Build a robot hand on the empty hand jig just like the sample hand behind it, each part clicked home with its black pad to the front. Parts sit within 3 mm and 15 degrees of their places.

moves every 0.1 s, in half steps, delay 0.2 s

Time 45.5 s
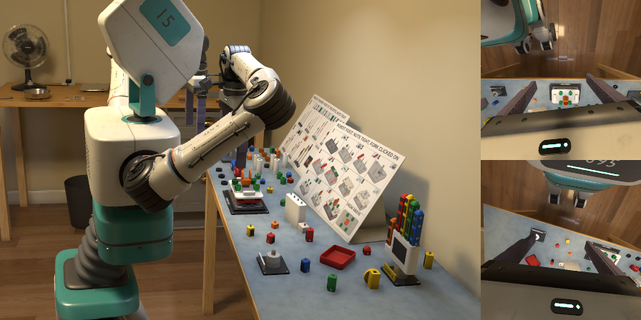C519 R498612572500600500468500595128e516557500 L467611639500600500467500594128e404557677

hold
R500494500 L500494500
R500482500e500482500 L500482500e500482500
R500466500e500464500 L500466500e500464500
R500452500e500456500 L500454500e500456500
R500450500e499456501 L500450500e500456497
R500454500e499458501 L500452500e500456497
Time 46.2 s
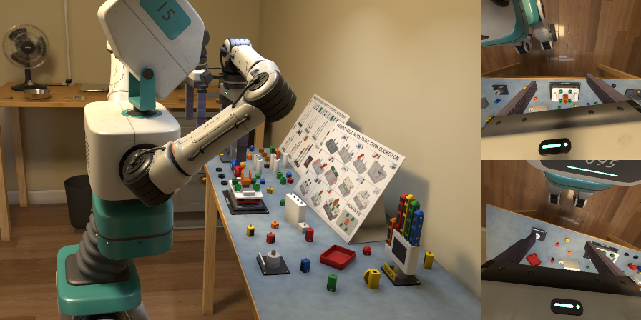C519 R498604572500600500468500595128e515551500 L467604639500600500467500594128e404551677

R500460500e500460500 L500458500e500458500
R500464500e500460500 L500464500e501460501
R500474500e503464500 L500474500e501464504
hold
hold
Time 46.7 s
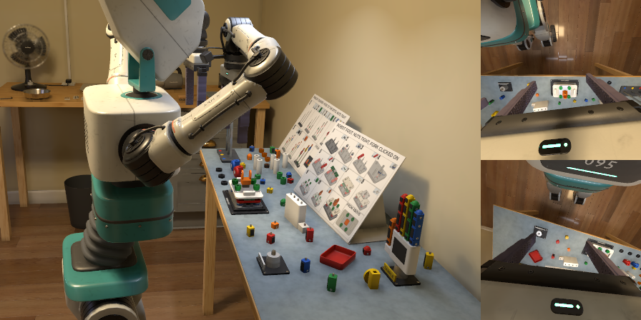C519 R498594572500600500467500595128e516540500 L467593639500600500467500594128e404540677

hold
hold
hold
hold
L501500501500498500500
L500498506499494499500
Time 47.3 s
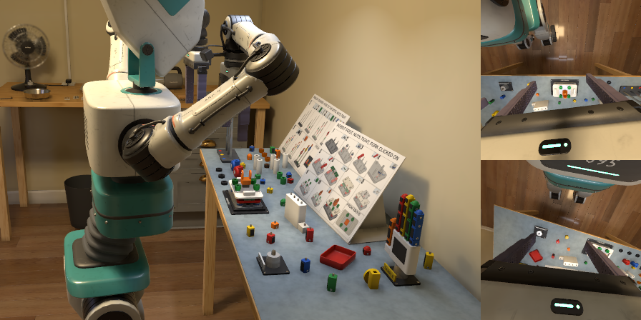C519 R498594572500600500468500595128e516539500 L467593639500600500467500594128e404539677

L498498510499490499500
L498498515497486497500e481508503
L497496521496480496500e476510503
L496496525495474494500e471516504
L494496527495472494500e470520506
